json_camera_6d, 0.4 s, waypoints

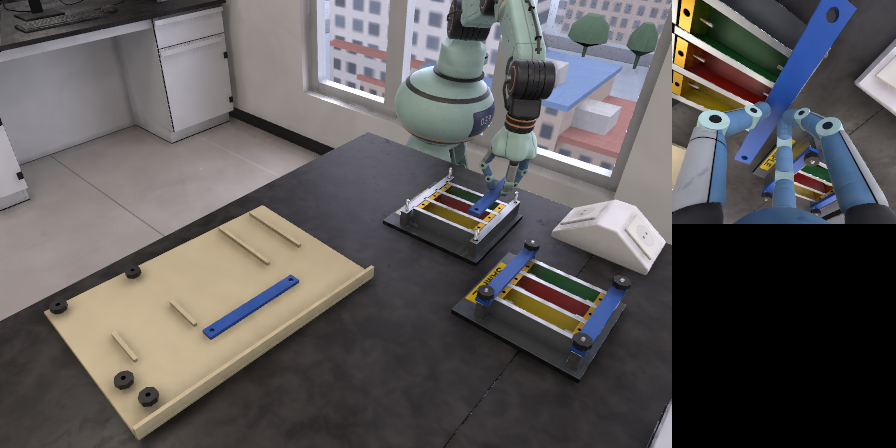R 374 -79 1160, -2 81 59, 77 39 -50, 9, tips 0 -26 146, 6 3 146, -4 3 147. Base. Camera 733, 0 -82 -58
{"arm": {"position": [0.374, -0.079, 1.160], "rotation": [0.634, -0.447, 0.631, 0.773, 0.389, -0.501], "gripper": 0.009, "thumb": [0.000, -0.026, 0.146], "index": [0.006, 0.003, 0.146], "middle": [-0.004, 0.003, 0.147]}, "base": [0.000, 0.000, 0.000]}

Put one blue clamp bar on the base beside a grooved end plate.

{"arm": {"position": [0.374, -0.081, 1.160], "rotation": [0.638, -0.445, 0.629, 0.770, 0.391, -0.504], "gripper": 0.019, "thumb": [0.000, -0.003, 0.135], "index": [-0.020, -0.011, 0.124], "middle": [0.022, -0.013, 0.123]}, "base": [0.030, 0.000, 0.000]}
